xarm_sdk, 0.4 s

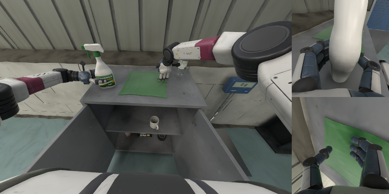R 815 -66 949, 51 15 -85, -82 -23 -53, 47, tips 0 -31 145, 23 35 147, 0 33 147, -23 34 147. L 716 300 970, 28 -94 -21, -96 -29 0, 50, tips 0 37 144, 23 -30 146, 0 -30 146, -23 -31 146. Camera 184 5 1318, 72 4 -69, 6 -100 0
right.set_servo_cartesian([815.1, -65.6, 948.7, -147.8, 0.3, -74.4])
right.set_gripper_position(316)
right.move_thumb(0.0, -31.2, 144.9)
right.move_index(23.0, 34.7, 147.3)
right.move_middle(0.0, 33.3, 147.2)
right.move_ring(-23.0, 33.9, 147.0)
left.set_servo_cartesian([715.6, 299.6, 969.9, -179.7, -78.0, -73.5])
left.set_gripper_position(337)
left.move_thumb(0.0, 37.4, 144.5)
left.move_index(23.0, -29.5, 146.2)
left.move_middle(0.0, -30.2, 146.5)
left.move_ring(-23.0, -31.0, 146.4)

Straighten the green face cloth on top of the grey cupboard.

right.set_servo_cartesian([814.3, -65.2, 958.7, -147.7, 0.3, -74.3])
right.set_gripper_position(292)
right.move_thumb(0.0, -31.5, 145.1)
right.move_index(23.0, 29.7, 146.3)
right.move_middle(0.0, 29.6, 146.4)
right.move_ring(-23.0, 29.9, 147.0)
left.set_servo_cartesian([714.5, 299.6, 965.8, -179.7, -78.0, -73.4])
left.set_gripper_position(239)
left.move_thumb(0.0, 3.8, 132.9)
left.move_index(23.0, -10.6, 141.2)
left.move_middle(0.0, -9.3, 140.6)
left.move_ring(-23.0, -9.2, 140.4)
